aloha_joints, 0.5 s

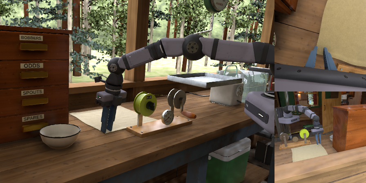R joints 16 77 38 -4 57 24, 660 -192 18, 13 -10 -99, -61 -79 0, 23. Torso joints 889. Camera 484 834 398, 5 -98 -20, -100 -7 6
[0.282, 1.336, 0.659, -0.077, 0.992, 0.413, 0.18, 0.889]

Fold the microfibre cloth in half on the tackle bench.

[0.284, 1.342, 0.663, -0.071, 0.978, 0.417, 0.13, 0.889]
